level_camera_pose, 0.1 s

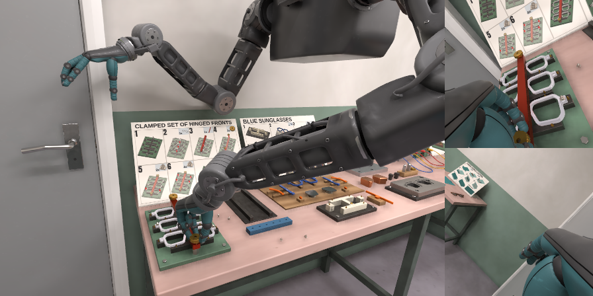R -350 33 666, -30 94 -15, -74 -33 -58, 96, tips 15 -12 123, 21 106 124, 4 106 125, -13 107 122. L -53 363 502, 0 100 0, 67 0 -74, 15, tips 20 -32 123, 24 -61 124, 5 -62 124, -10 -43 56. Base. Camera 422, 1 27 96, 100 -3 0
R412508416470594485426467442096t500500500i500500500m500500500r500500500 L487591376500600500567500426015t500500500i500500500m500500500r500500500 B500500500

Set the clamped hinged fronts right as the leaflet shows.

L486590376500600500562500422000t492472487i498512495m500513494
